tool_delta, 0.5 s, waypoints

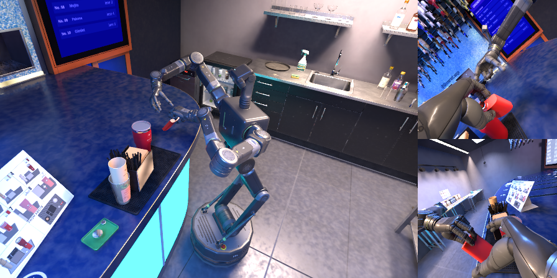R -199 677 1209, 65 57 -49, -53 -12 -84, 93, tips 15 -7 124, 23 100 125, 7 101 126, -10 40 66, -21 39 60. L -142 716 1140, -52 82 25, 69 58 -44, 16, tips 16 -29 124, 24 -61 125, 5 -60 125, -10 -43 55, -22 -42 51. Base. Camera 948, 4 59 81, 100 -7 0

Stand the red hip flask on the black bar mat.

R500500500t500500500i500501500m500500500r500500499l500500500 L451544578440500482485t502461482i497519492m500518491r500500500l501501501 B500500500
